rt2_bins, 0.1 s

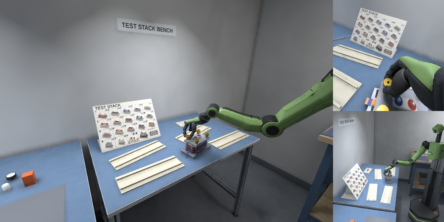R 693 -217 111, 18 27 -95, 83 -55 1, 18, tips 14 29 124, 24 60 125, 8 63 126, -10 43 55. Base. Camera 539 613 559, 32 -89 -32, -94 -34 1

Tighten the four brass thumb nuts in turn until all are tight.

0 128 128 128 128 128 128 244 123 115 133 129 134 130 129 136 132 128 128 128 128 128 128
